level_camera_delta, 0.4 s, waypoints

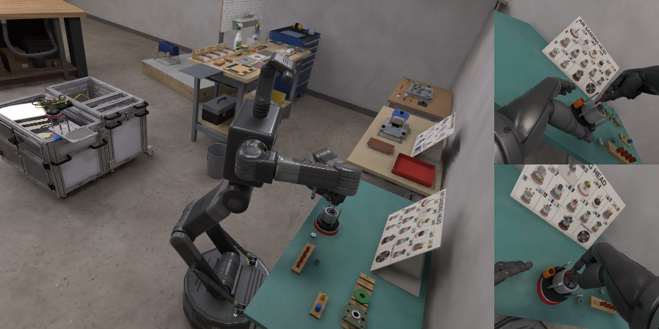R 530 884 1073, 4 99 -11, 78 -10 -62, 0, tips 15 40 124, 17 52 125, 6 45 63, -10 43 56, -22 42 51. L 510 936 1159, -2 9 -100, -100 0 2, 96, tips 15 12 123, 21 -106 124, 4 -106 125, -13 -107 122, -28 -104 102. Base. Camera 1840, 8 56 82, 99 -14 0

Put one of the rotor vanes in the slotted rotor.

R500523496506500496501t504521491i504479490m500500500r500500500l501499500 L500500500 B500500500
